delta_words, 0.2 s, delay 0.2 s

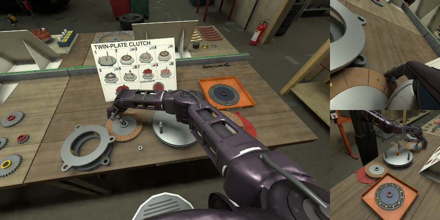R -248 568 378, 0 99 -12, -86 6 51, 81, tips 13 -10 103, 20 88 105, 5 89 105, -8 34 55, -18 32 50. Base. Head -13 52. Camera 1434, 0 79 62, 100 0 0

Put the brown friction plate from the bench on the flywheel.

R down 1 close 4t500507501i500496501m500496500r500500500l500500499 B500500500
